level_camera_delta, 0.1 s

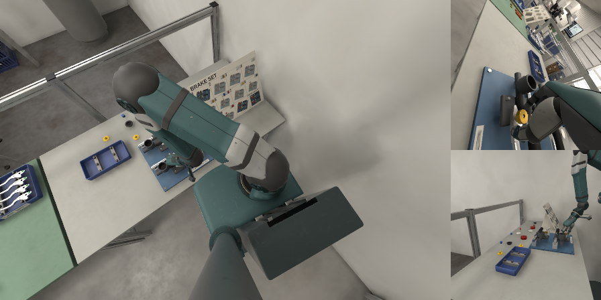R -229 845 273, 3 97 24, -99 0 11, 24, tips 16 20 124, 15 74 125, 6 43 74. Base. Head -25 68. Camera 934, 0 93 37, 100 0 0

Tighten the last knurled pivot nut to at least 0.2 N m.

R500500500500500500495t500505500i500496500m500500500 B500500500
